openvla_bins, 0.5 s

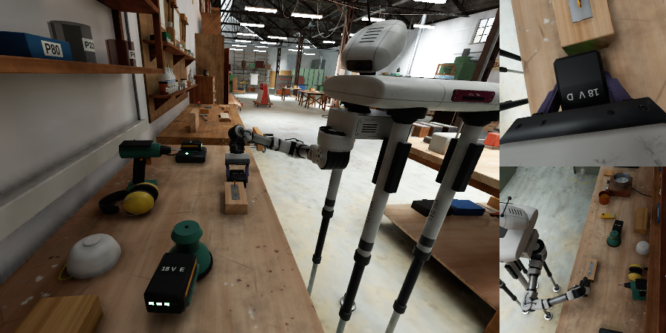R -55 62 1029, 2 98 -17, -99 0 -13, 72. Camera 465, 5 -93 -37

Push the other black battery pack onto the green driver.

129 115 123 128 128 128 143
